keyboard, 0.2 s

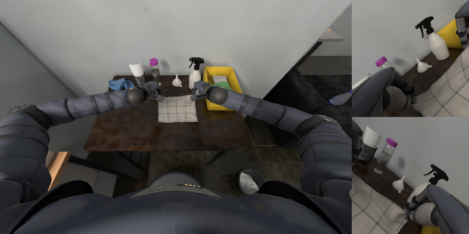R 109 507 482, -17 94 29, -22 -32 92, 0, tips 14 44 125, 22 52 126, 4 49 127, -13 47 121, -28 49 109. L -99 508 478, 16 94 29, -22 32 -92, 0, tips 14 -42 125, 21 -51 126, 3 -48 125, -13 -47 122, -28 -49 109. Base. Head 0 57. Camera 1300, 0 84 54, 100 0 0

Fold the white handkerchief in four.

R> d2 f3 s19 i3 e1 j1 L> d2 f4 s21 i3 l1
